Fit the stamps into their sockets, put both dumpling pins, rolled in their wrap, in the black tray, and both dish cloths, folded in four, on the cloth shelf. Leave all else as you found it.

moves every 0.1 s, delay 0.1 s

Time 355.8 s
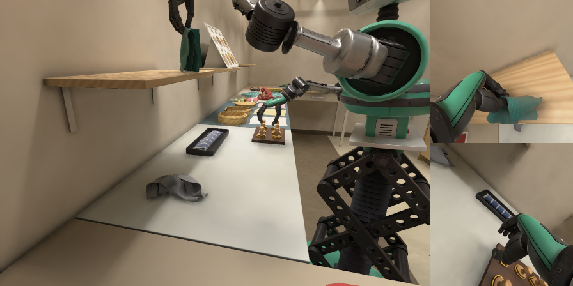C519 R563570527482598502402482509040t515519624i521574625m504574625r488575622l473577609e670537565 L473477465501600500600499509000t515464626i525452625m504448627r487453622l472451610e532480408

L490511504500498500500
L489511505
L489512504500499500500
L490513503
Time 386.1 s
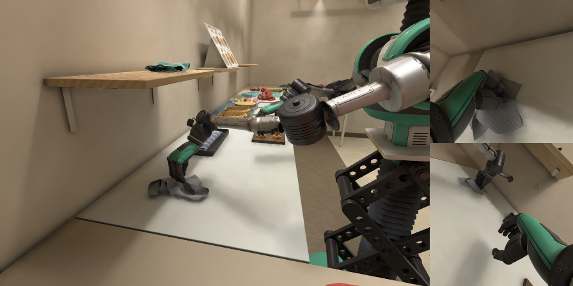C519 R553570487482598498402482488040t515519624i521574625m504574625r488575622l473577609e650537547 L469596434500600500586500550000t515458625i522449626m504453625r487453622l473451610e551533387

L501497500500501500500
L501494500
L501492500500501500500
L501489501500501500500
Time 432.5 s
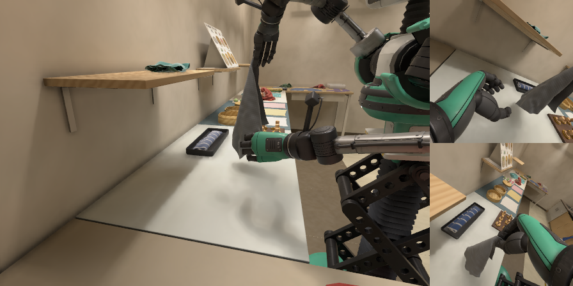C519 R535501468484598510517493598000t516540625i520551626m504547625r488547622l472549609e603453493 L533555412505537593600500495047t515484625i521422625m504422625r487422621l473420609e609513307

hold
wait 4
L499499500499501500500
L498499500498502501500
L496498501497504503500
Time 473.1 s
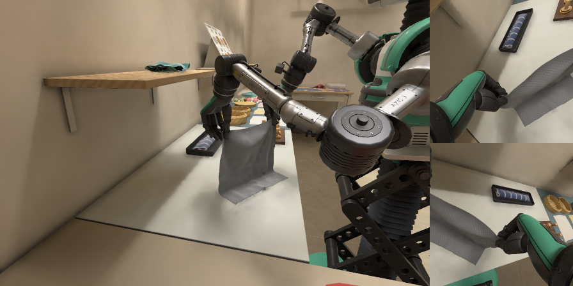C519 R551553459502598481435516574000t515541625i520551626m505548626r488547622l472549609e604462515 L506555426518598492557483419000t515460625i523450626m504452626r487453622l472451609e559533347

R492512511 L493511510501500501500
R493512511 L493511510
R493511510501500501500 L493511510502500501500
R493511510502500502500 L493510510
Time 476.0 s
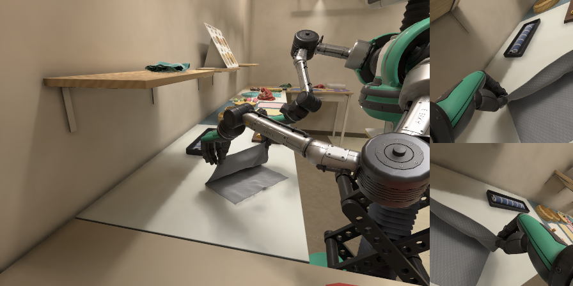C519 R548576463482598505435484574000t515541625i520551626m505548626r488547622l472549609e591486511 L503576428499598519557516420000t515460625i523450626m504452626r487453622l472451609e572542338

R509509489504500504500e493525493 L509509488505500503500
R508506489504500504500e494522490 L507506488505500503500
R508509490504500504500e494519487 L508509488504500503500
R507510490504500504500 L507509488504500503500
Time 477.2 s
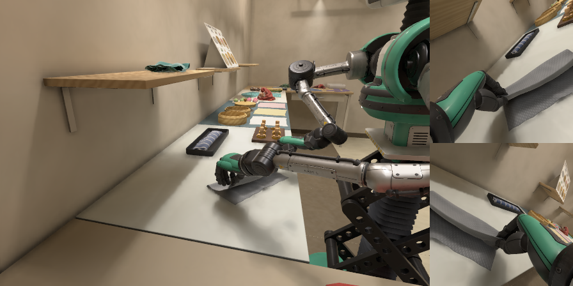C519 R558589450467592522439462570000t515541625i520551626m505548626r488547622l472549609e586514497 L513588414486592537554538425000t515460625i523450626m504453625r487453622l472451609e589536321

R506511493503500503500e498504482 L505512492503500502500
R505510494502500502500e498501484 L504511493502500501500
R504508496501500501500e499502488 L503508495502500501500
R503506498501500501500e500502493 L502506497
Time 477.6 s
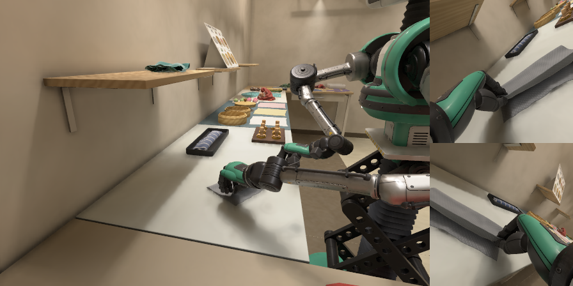C519 R560593447464590526441457568000t515541625i520551626m505548626r488547622l472549609e585518490 L515593411484590540552542426000t515460625i523450626m504453625r487453622l472451609e594538320

R502504498 L501504498
hold
hold
hold
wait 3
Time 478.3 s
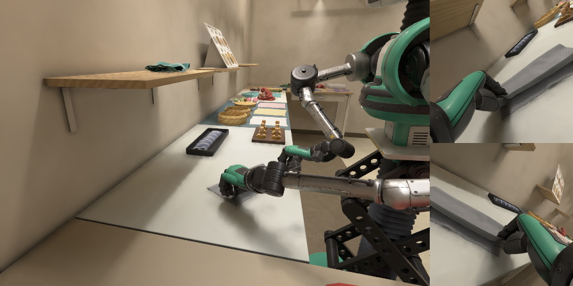C519 R560595447463589526441456568000t515541625i520551626m505548626r488547622l472549609e585519487 L515595410484590541552543426000t515460625i523450626m504453625r487453622l472451609e596540320

Rt501515494i500490496m499498498r499504500l499504501 Lt501484493i498508496m500501498r500496501l499496500
Rt500499498i501504500m499511500r499511501l498510501 Lt500500498i499492501m499489500r500489501l499490501
Rt500486500i500516501m499518501r499520500l500521501 Lt500513499i500483500m500482501r500480500l500479500
Rt500483500i499518500m500520500r500516500l500517500 Lt500517500i499482500m500479501r500485500
Rt500484500i499517499m500514499r501508499 Lt500516501i499486499m500486500r501492499l501490499
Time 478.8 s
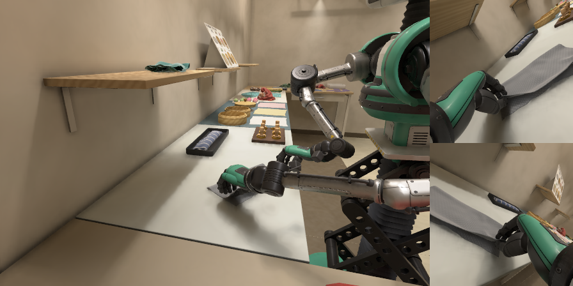C519 R560595447463589526441456568010t515535624i521560626m504560626r487561622l471563610e585519488 L515595410484590541552543426011t515465624i522440626m504440626r487439622l471437610e596540320

Rt500492500i500507499r501506500l501506499 Lr500494500l501494499
Rt500498500m500502500 Lt500502501i500498500
Rr500504500 Lt499500500
Ri500499500 Lt500499500m500501500
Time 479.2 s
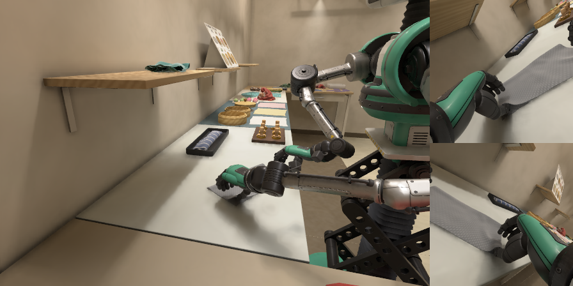C519 R560595447463589526441456568032t515523624i521570625m504570625r488570622l472572609e585519488 L515595410484590541552543426032t515477625i521430625m504429625r487430622l472427609e596540320

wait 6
R501500499 L501499499
R502500497 L503499498
R503499495499500499500e499498495 L505498495
R505499492e498496492 L507498493499500500500
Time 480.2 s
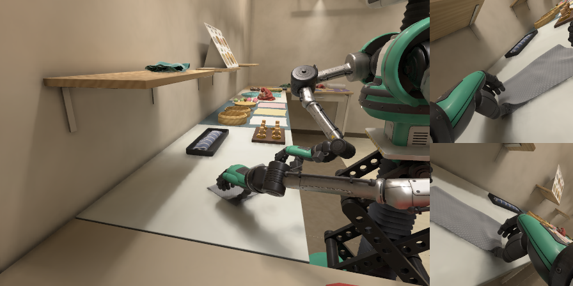C519 R561595446464589526441456568031t515524624i521570625m504570625r487571622l472573609e585519487 L516594409484590541552543426031t515476624i521430626m504430625r487430622l472427609e596539320

R508498490499500499500e498496490 L508498491498500499500
R510497489498500498500e499496490 L510498489498500498500
R509494489497500498500e499495494 L510495487497500498500
R508492489497500497500e499496498 L509493487496500498500
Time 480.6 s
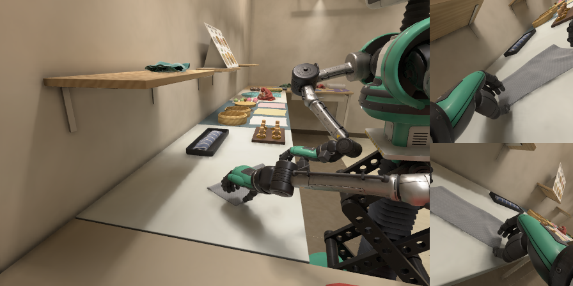C519 R564594441466591524440459569031t515524624i521570625m504570625r487571622l472573609e585517483 L520593405485591539553540425031t515476624i521430626m504430625r487430622l472427609e598534316

R508490490496500496500e499496502 L508491489495500496500
R507488491495500495500e499497506 L507490490494500495500e487461491
R505487492494500495500e500498510 L506487493494500495500e485461494
R504486494493500495500e501499514 L505485497493501495500
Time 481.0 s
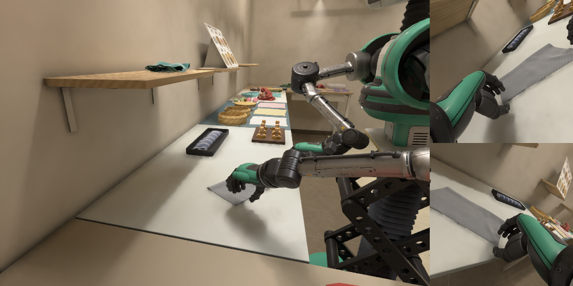C519 R568589437471594518438468571031t515524624i521570625m504570625r487571622l472573609e584516484 L523589400490594531555531423031t515476624i521430626m504430625r487430622l472427609e596521312

R503484496493500494500e501499517 L502484499493501495500
R501484498494500494500e502501518 L500484499493500495500
R499484499494500495500e503503518 L500483500493500495500
R498484500494500495500e503503518 L500483501493500496500
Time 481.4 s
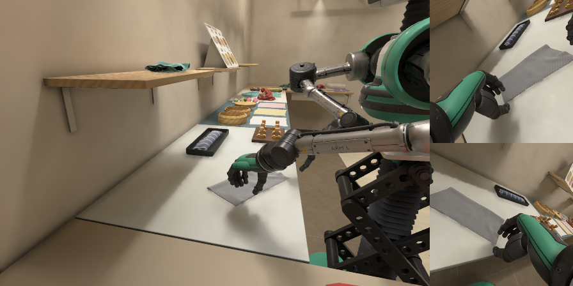C519 R569583435480598508436481574031t515524624i521570625m504570625r487571622l472573609e585516491 L524583399497598522557519420031t515476624i521430626m504430625r487430622l472427609e592512311

R499487501495500496500e503502515 L500486501494500496500
R500489502496500497500e502501512 L500488501495500497500
R500491501497500498500 L500491501497500498500
R500495500498500498500 L500496501
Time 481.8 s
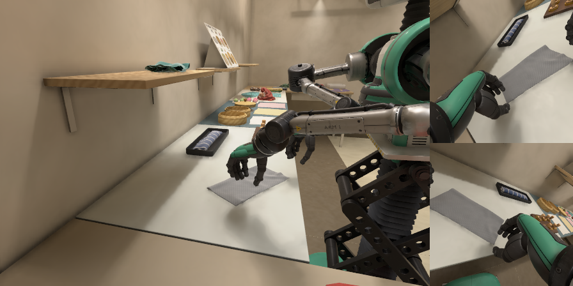C519 R569577435485599501435490575031t515524624i521570625m504570625r487571622l472573609e586516497 L525577399502599513558509419031t515476624i521430626m504430625r487430622l472427609e590510311

L500497501
R500499500
hold
hold
hold
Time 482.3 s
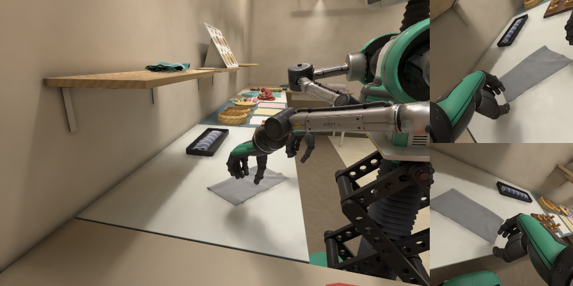C519 R569576435487599500435491575031t515524624i521570625m504570625r487571622l472573609e586516499 L525576399503599513558509419031t515476624i521430626m504430625r487430622l472427609e590510312

Lt500504501i499495501m500503498r500500499
Lt500515502i498483502m501517486r501512493l501506499
Lt500527501i496474501m501524469r502524477l505524489
Lt500531498i495471497m502522460r502528457l507534470
Lt500523496m501508468r500518455l505526456
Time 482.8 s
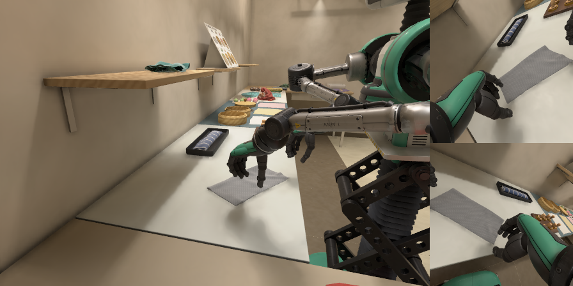C519 R569576435487599500435491575031t515524624i521570625m504570625r487571622l472573609e586516499 L525576399503599513558509419051t515496627i519408628m505452603r490449607l476443603e590510312

Lm501502480r501507472
Li499497499r501500490l500500480
Lt500501500m500501495r501500498l501499496
Lm500500498r500500498l501500498
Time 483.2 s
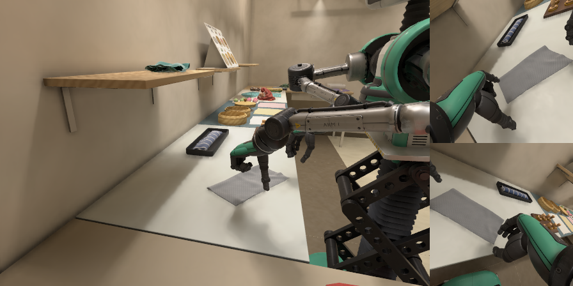C519 R569576435487599500435491575031t515524624i521570625m504570625r487571622l472573609e586516499 L525576399503599513558509419072t515512623i515395624m506457576r490461570l479462562e590510311

Rt500498501i500503501m500499499 Lr500500498l500500498
Rt500489502i499513502m501487491r500492496l501497500 Lr500500498l500500498
Rt499477501i496526501m501478475r501477482l504483493 Lr500500498
Rt500470499i495530498m502476458r502470461l507468477
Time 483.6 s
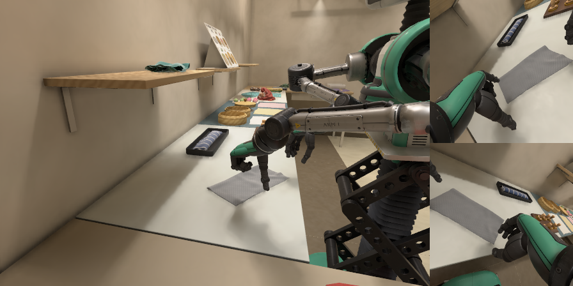C519 R569576435487599500435491575037t515518626i520578627m505562620r487566619l473571609e586516499 L525576399503599513558509419072t515512623i515394624m506456574r490461568l479461560e590510312

Rt500474497i497523496m500487461r503478455l506471460 Lr500499499
Rm501497478r501492464l502485461 Lr500499499
Ri498504498m501500490l501497477
Rr500502495l500500492
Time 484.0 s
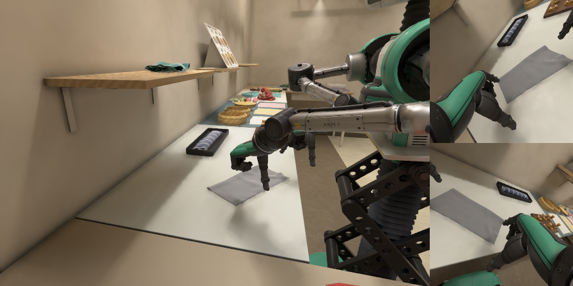C519 R569576435487599500435491575071t515489623i517605624m506544578r490539570l479539567e586516499 L525576399503599513558509419072t515512623i515394624m506456574r490460567l479462560e590510312

Rr500500498l501500498
Ri500503499r500501499l500500498
Le502504500
Rl500500498 Le503511501
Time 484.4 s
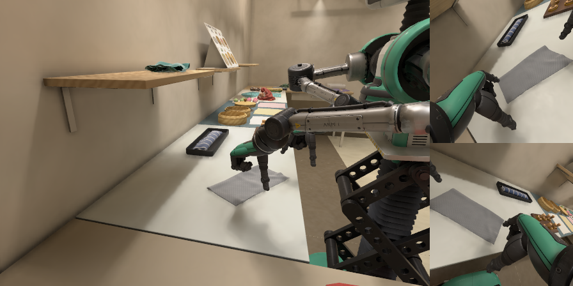C519 R569576435487599500435491575070t515488623i515603625m506544575r490540567l479539562e586516499 L525576399503599513558509419072t515512623i515394624m506456574r490460567l479462560e590510312

Le505516501
Rl501500498 L500500499e507522502
Le509526503
Rl500500499 Le510530505
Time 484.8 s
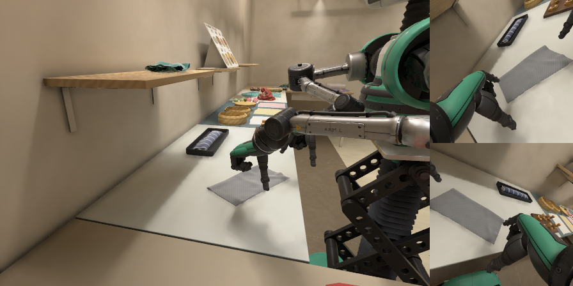C519 R569576435487599500435491575071t515488623i515605624m506544575r490540566l479539560e586516498 L524576399503599513558509419072t515512623i515394624m506456574r490460567l479462560e592517312

Le510533508
Le510534510
Rt500507502i500498501 Lt500498501i500502501e510533512
R499500501500499500500t500512501i500492501 L501500501500499499500t500493501i500507501e506522509
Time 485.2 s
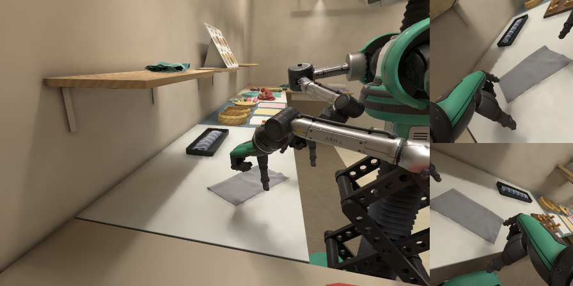C519 R569576435487599500435491575071t515488623i515604624m506544575r490540566l478539560e586516499 L525576399503599513558509419072t515512623i515394624m506456574r490460567l479462560e597530315

R498499502499497500500t500516501i500488501 L501500502500497499500t500488501i500511501e503509504
R495500505499494501500t500512500i500488500 L502500503500494499500t500486501i500512501
R492500507498491501500t500511500i500488500 L502499504501490499500i500513500
R489501511497487500500t500506500i500490500 L503500505501487498500t500495499i500513500
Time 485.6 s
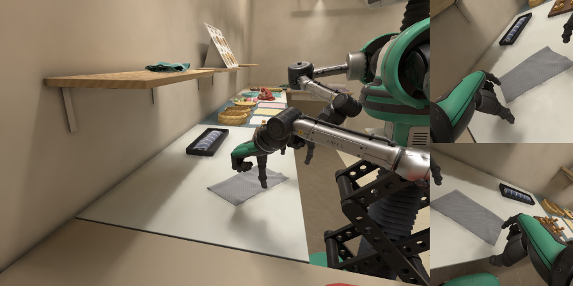C519 R567576436486599498430492571048t515504624i515591625m506544575r490540566l478539560e587515501 L525576400504599514563508423052t515498627i515407625m506456574r490460567l479462560e599537317

R486501513497484500500t500506500i500494500 L504500506501485498500t500498498i500505500
R485500514497483500500t500502500i500498500 L504500507502483497500t500493499i500504500
R485500514496482500500t500508500i500493500m500500498r500500499l501501499 L504501507502482497500t500497500i500505500r500500499
R484501514496482501500t500499500i500499500m500500499r500499500l501500500e517485533 L504501507502482498500i500502500
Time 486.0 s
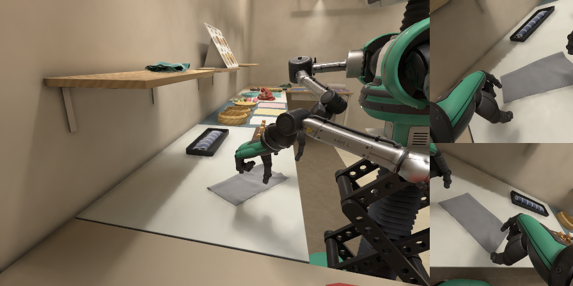C519 R561577441488599490415495552038t515510624i515583625m506544575r490540566l478539560e590509513 L527576402504598517580507440041t515492624i515417625m506456574r490460567l479462560e602540318

R483501514496482501500t500507500i500492500m500500499r500500499l500500499e518485530 L504501508502482498500t500497500
R482500513496482500500t500498500i500502500m500500501r500500501l500500501 L505501507502482497500t500492500i500506500m500500499l500499499
R483501512496482500500 L505502507502482497500t499500500i500499500m501500500l500499500
R482501511496483500500 L505501507502482498500t500499500i500499500m501500500
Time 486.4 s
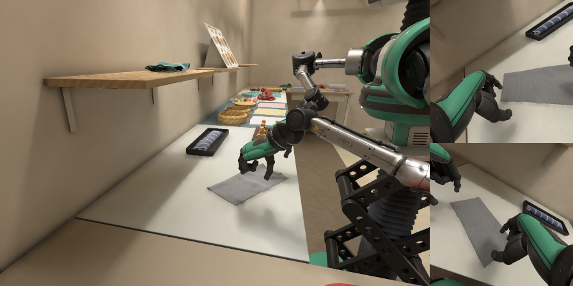C519 R553577447492598482404497527032t515514625i515579625m506544574r490540566l479539560e598504526 L528577406503598521593505465034t515488624i515421625m506456574r490460566l479461559e605546323

R482502510497483500500 L506501508502483499500m500500501
R481502507497482500500l500500499e510491511 L507503508502483499500m499500500
R479503505497482499500r500500499e505490505 L508504509502482498500
R477504503497483499500e501491501 L508504509503482499500
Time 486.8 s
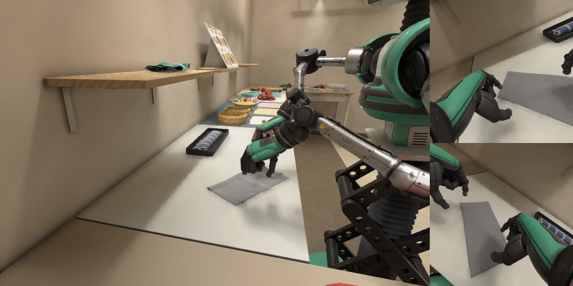C519 R546578450498597476400498501035t515512625i515581625m506544574r490540567l478539560e604501534 L531578409498597525600504491036t515488624i515419625m506456574r490460566l479461560e608554329

R477505501497483499500e495490494 L509504509503482500500
R478505500497482498500 L511505509502482499500
R478504499497482498500e488486485 L511504509502483500500
R479503499497484498500e487490483 L509504509502484500500
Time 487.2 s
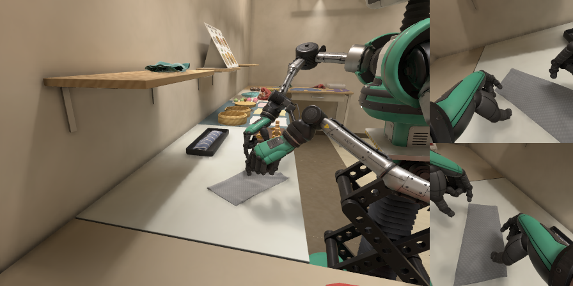C519 R536581450507596473403500474035t515512625i515581625m506544574r490540566l478539559e602495531 L535580413492596528598503519036t515488624i515419625m506456574r490460566l479461560e611562338

R480503499498487499500e489499486 L508504509502486500500
R479502498498487500500e493517493 L508503509502486500500
R479504497498485499500e497539498 L510504509502484499500
R480506498498483499500 L510506509503483499500
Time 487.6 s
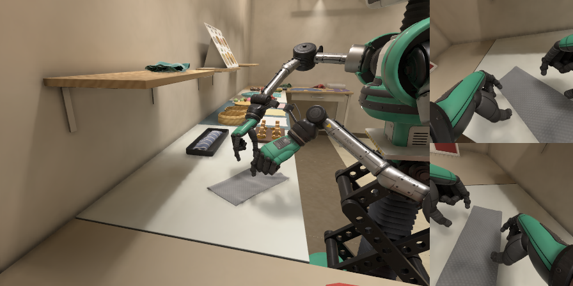C519 R527582449515595472411501454035t515512625i515581625m506544574r490540566l478539559e597496526 L538581417485595529591502541036t515488624i515419625m506456574r490460566l479461560e615567347

R482508498498484499500 L508508510502485500500
R487511496498487499500 L505511511502488500500
R495515493498491500500 L500514511501492500500
R501518491499495501500 L496517511500496500500
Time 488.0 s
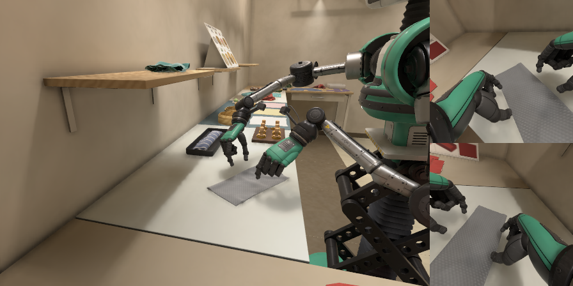C519 R521586448523593473423501436035t515512625i515581625m506544574r490540566l478539559e595514521 L541586422479594528581500559036t515488624i515419625m506456574r490460566l479461560e618571357

R504517492 L494516509500498500500
R505514494500500500500 L494514506
R504509496 L496510504e496501500
R502505498 L497506502
